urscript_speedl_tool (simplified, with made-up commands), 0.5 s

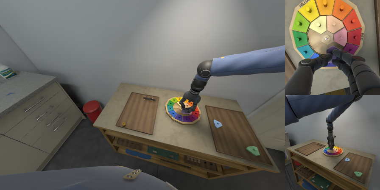R 343 614 463, 0 100 -1, 81 0 -59, 0, tips 0 -11 176, 15 10 178, -15 9 178. Base. Camera 709, 0 70 71, 100 1 0

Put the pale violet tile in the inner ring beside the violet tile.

speedl(in_tool([0.010, 0.006, 0.061, 0.00, 0.00, -0.03]), a=5)
rq_move(255)
set_thumb([0.000, 0.000, 0.000])
set_index([0.000, 0.000, 0.000])
set_middle([0.000, 0.000, 0.000])
set_base([0.000, 0.000, 0.000])
